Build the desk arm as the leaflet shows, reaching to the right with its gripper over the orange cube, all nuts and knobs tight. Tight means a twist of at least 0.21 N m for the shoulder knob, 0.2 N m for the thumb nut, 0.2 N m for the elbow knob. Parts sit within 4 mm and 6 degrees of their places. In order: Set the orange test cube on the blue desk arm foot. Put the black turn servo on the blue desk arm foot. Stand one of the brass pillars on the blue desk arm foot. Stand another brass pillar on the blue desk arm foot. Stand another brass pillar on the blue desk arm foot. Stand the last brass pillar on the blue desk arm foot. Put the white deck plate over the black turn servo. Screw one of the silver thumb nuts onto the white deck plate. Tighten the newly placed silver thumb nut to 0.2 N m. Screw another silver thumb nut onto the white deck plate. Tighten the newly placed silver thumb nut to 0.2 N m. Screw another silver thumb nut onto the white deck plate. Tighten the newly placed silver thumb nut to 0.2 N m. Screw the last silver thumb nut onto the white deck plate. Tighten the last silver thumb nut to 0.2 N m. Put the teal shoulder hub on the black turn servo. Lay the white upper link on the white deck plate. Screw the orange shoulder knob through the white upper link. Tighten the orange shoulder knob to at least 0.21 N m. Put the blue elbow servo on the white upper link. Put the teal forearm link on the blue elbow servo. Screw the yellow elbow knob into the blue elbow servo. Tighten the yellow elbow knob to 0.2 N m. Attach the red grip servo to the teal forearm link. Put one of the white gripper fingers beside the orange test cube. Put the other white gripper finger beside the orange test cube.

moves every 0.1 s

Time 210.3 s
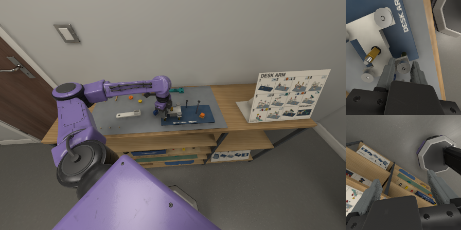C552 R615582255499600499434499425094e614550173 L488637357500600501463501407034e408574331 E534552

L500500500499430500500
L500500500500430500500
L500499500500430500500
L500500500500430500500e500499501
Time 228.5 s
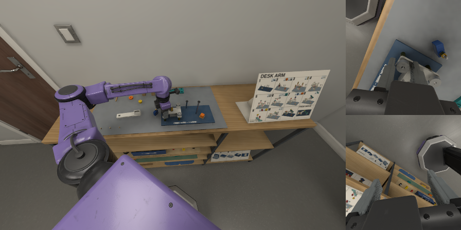C552 R615582255499600499434499425094e614551174 L487637359501600500464500593034e409576331 E534552

L500498500
L500489500
L500477500e500499499
L500467500
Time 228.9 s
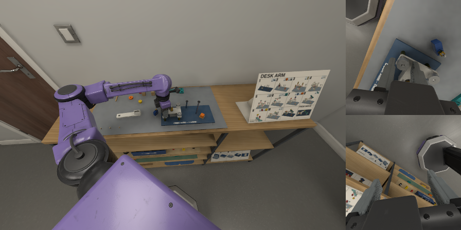C552 R615582255499600499434499425094e614551173 L488635359501600500464500593034e409575331 E534552

L500463500
L500467500
L500474500
L500486500500500500500
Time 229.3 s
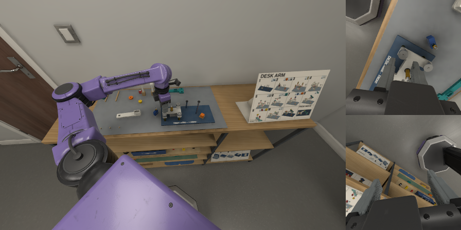C552 R615582255499600499434499425094e614551174 L487622359501600500464500593034e409573331 E534552

L500494500
hold
hold
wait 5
B504500501
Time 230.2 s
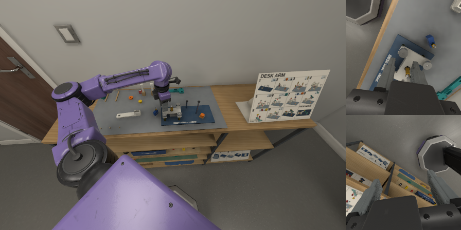C552 R615582255499600499434499425094e614551174 L488620359501600500464500593034e409573331 E534552

B515500505
B530500510
B545501514
B555501517
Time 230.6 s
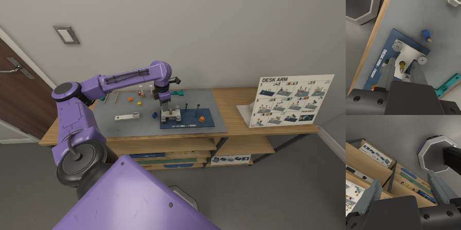C552 R615582256499600500434499425094e617551178 L488620360501600501464500593034e410573334 E534552

B560501519
B559501518
B552501517
B540500513
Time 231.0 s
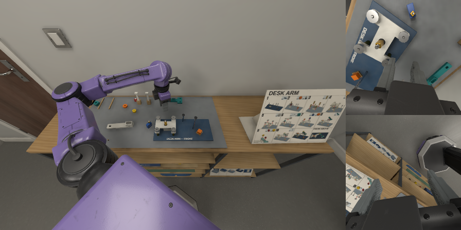C552 R615583255499600499434498425094e614551173 L487621359501600500464500593034e408573331 E534552

B525500507
hold
hold
hold
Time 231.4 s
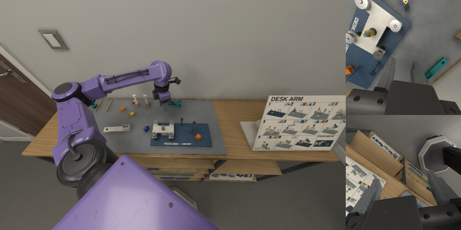C552 R615583255498600499434498425094e614550173 L487621359501600500464501593034e408573330 E534552

hold
hold
L485503506500491500508
L468504509500480500500
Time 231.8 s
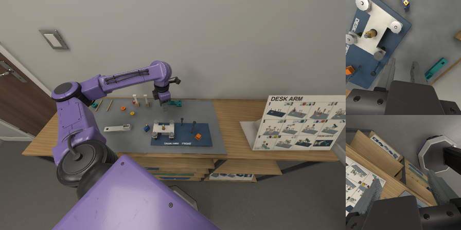C552 R615582255499600499434499425094e614551173 L486621359501600500463500593034e408573330 E534552

L449505512500470500500
L441507515500465500500
L437509516500462500500
L437509517500461500500
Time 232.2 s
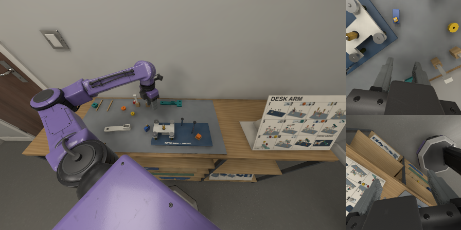C552 R615582255499600499434499425094e615551174 L471623364501600500434500575042e397573321 E534552

L436509516500461500500
L436509517500462501500
L436509517500462501500
L436509518500462501500
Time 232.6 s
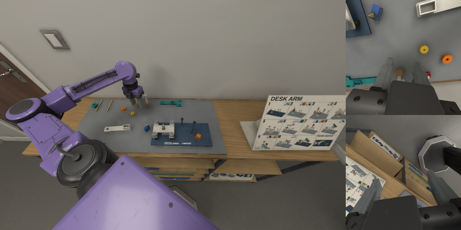C552 R615582255499600499434499425094e615551174 L446626371501600501405501532042e388574310 E534552

L436508518500462500500e488497478
L436507518500462500500e491496482
L436507517500462501500e493496486
Re499500500 L436508516500461501500e495498489
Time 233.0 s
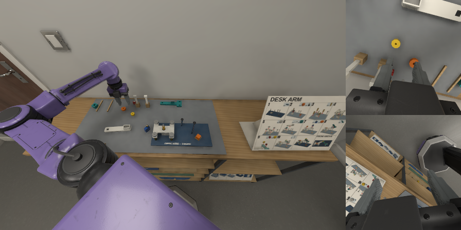C552 R615583255499600499434499425094e615551173 L426629376501600501400501492042e385574303 E534552

L436508516500461501500
L436508517500461501500
L436508517500463501500
L436508517501464501500
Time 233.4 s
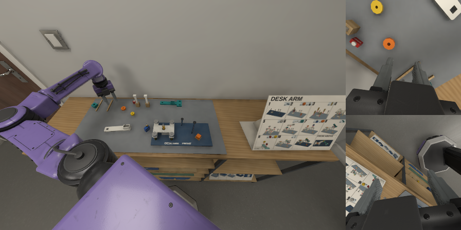C552 R615582255499600499434499425094e614550173 L401632382500600500418500442042e384573302 E534552

L436508517501467501500
L436508518501471500500
L436508517500478500500
L437509517501485501500
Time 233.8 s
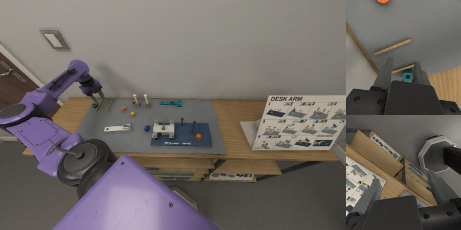C552 R615582255499600499434499425094e614550173 L379635388500600500444500417042e386573306 E534552

L442510516
L450512514501497501500
L466514510
L482516506
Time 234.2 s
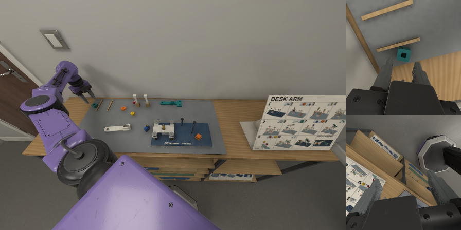C552 R615582255499600499434499425094e614550173 L361639393500600500451500413042e394575318 E534552

L494512503
hold
hold
hold
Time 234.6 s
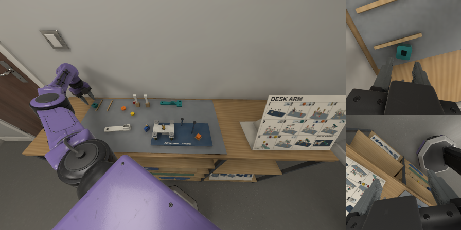C552 R615582255499600499434499425094e614550173 L359642394500600500450500413042e396576320 E534552

hold
hold
hold
L502503499497500495500
L503505499496500493500
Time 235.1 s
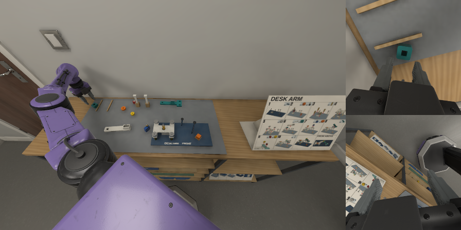C552 R615582255499600499434499425094e614550173 L359642394500600501450500413042e397576321 E534552

L504504500497500494500e534515532
Le519509516
hold
hold
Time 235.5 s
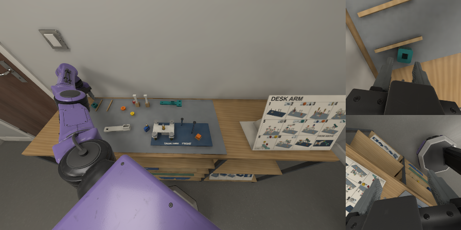C552 R615582255499600499434499425094e614550173 L360643394506600497450500413042e406579328 E534552

hold
hold
L500502501501499503500
L504509498502498505500
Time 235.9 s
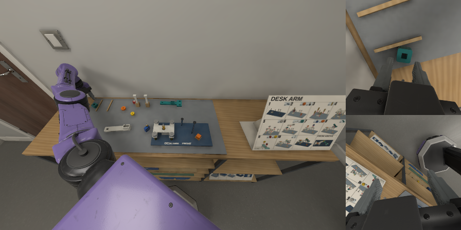C552 R615582255499600499434499425094e614550173 L360643394505600497451500413042e404579327 E534552

L507514495503498506500
L508517495503498504500
L505517498
L503513500501499501500
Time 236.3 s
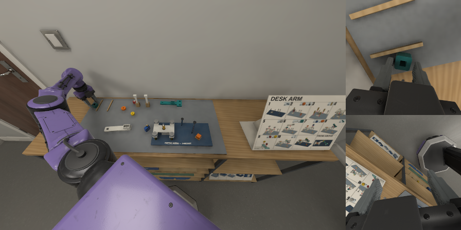C552 R615582255499600499434499425094e615550174 L362649393499600500453500412042e394576318 E534552

hold
hold
L499500499
hold
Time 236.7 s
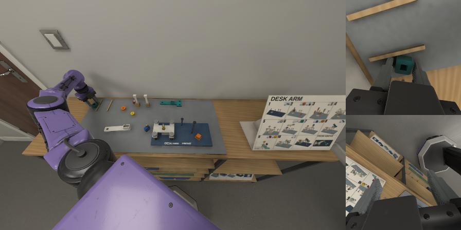C552 R615582255499600499434499425094e614550174 L363650393499600501453500412042e394576318 E534552

L500500500500500500460
hold
hold
hold
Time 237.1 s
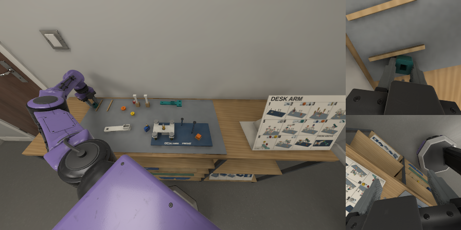C552 R615582255499600499434499425094e614550173 L363651393499600501453500412031e394576318 E534552

L500495500
L500484500
L500473500
L500470499
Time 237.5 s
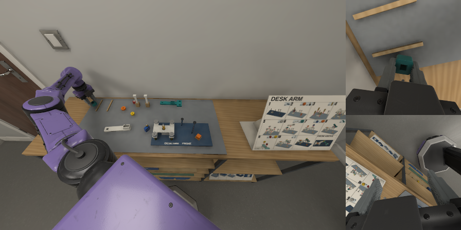C552 R615582255499600499434499425094e614550173 L362646393499600501453500412031e393576316 E534552

L500476499
L500486499
hold
hold
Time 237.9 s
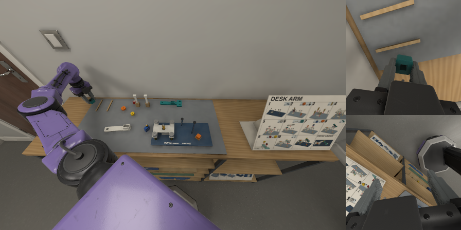C552 R615582255499600499434499425094e614550173 L362640392499600501453500412031e392575315 E534552

hold
hold
L512498495
L526496489500501500500
L543492481500503500500
